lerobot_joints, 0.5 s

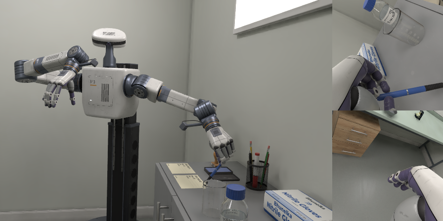R joints 98 3 -77 95 -118 102 -95, 511 101 288, 0 0 -100, 100 0 0, 96, tips 15 -12 123, 21 106 124, 4 106 125, -13 107 122, -28 104 102. L joints -38 67 46 93 43 -62 15, 391 739 103, -11 33 -94, -87 -48 -7, 1, tips 18 -33 106, 18 -56 108, 7 -43 71, -10 -41 63, -21 -39 57. Torso joints 655. Camera 1452 974 419, -91 -40 -12, -41 91 4
{"right_j1.pos": 98.2, "right_j2.pos": 3.4, "right_j3.pos": -76.6, "right_j4.pos": 95.0, "right_j5.pos": -118.4, "right_j6.pos": 102.5, "right_j7.pos": -95.0, "right_grip.pos": 100, "right_thumb_x.pos": 15.0, "right_thumb_y.pos": -11.9, "right_thumb_z.pos": 123.1, "right_index_x.pos": 21.1, "right_index_y.pos": 105.6, "right_index_z.pos": 124.2, "right_middle_x.pos": 4.0, "right_middle_y.pos": 106.2, "right_middle_z.pos": 125.3, "right_ring_x.pos": -12.5, "right_ring_y.pos": 106.7, "right_ring_z.pos": 121.6, "right_little_x.pos": -28.1, "right_little_y.pos": 104.4, "right_little_z.pos": 102.2, "left_j1.pos": -38.0, "left_j2.pos": 67.3, "left_j3.pos": 46.1, "left_j4.pos": 93.1, "left_j5.pos": 42.6, "left_j6.pos": -61.9, "left_j7.pos": 15.3, "left_grip.pos": 1, "left_thumb_x.pos": 18.1, "left_thumb_y.pos": -33.5, "left_thumb_z.pos": 105.8, "left_index_x.pos": 18.5, "left_index_y.pos": -56.1, "left_index_z.pos": 108.4, "left_middle_x.pos": 6.6, "left_middle_y.pos": -43.4, "left_middle_z.pos": 70.8, "left_ring_x.pos": -9.6, "left_ring_y.pos": -41.1, "left_ring_z.pos": 63.2, "left_little_x.pos": -21.0, "left_little_y.pos": -39.4, "left_little_z.pos": 57.3, "t1.pos": 655.0}

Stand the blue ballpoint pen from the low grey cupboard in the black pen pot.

{"right_j1.pos": 98.2, "right_j2.pos": 3.4, "right_j3.pos": -76.6, "right_j4.pos": 95.0, "right_j5.pos": -118.3, "right_j6.pos": 102.5, "right_j7.pos": -95.1, "right_grip.pos": 100, "right_thumb_x.pos": 14.9, "right_thumb_y.pos": -11.9, "right_thumb_z.pos": 123.1, "right_index_x.pos": 21.1, "right_index_y.pos": 105.6, "right_index_z.pos": 124.3, "right_middle_x.pos": 3.9, "right_middle_y.pos": 106.2, "right_middle_z.pos": 125.3, "right_ring_x.pos": -12.6, "right_ring_y.pos": 106.7, "right_ring_z.pos": 121.6, "right_little_x.pos": -28.2, "right_little_y.pos": 104.3, "right_little_z.pos": 102.2, "left_j1.pos": -42.8, "left_j2.pos": 72.2, "left_j3.pos": 40.3, "left_j4.pos": 99.1, "left_j5.pos": 22.7, "left_j6.pos": -65.0, "left_j7.pos": 21.7, "left_grip.pos": 0, "left_thumb_x.pos": 18.0, "left_thumb_y.pos": -33.8, "left_thumb_z.pos": 105.6, "left_index_x.pos": 19.1, "left_index_y.pos": -53.7, "left_index_z.pos": 106.9, "left_middle_x.pos": 6.6, "left_middle_y.pos": -43.5, "left_middle_z.pos": 71.1, "left_ring_x.pos": -9.6, "left_ring_y.pos": -41.1, "left_ring_z.pos": 62.8, "left_little_x.pos": -21.1, "left_little_y.pos": -39.4, "left_little_z.pos": 57.0, "t1.pos": 654.2}
